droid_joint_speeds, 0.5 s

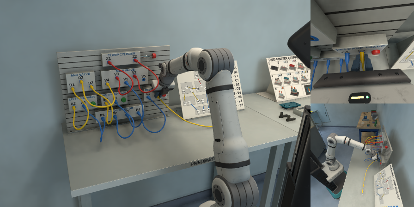R joints 56 20 92 3 30 -4, 436 -552 152, 37 -51 -78, -81 -59 0, 13. Torso joints 340. Base. Camera 149 679 606, 22 -90 -37, -97 -24 0

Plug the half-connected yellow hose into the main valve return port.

[0.00, -0.06, 0.04, -0.04, 0.02, 0.06, 0.75, 0.000, 0.000, 0.000, 0.000]
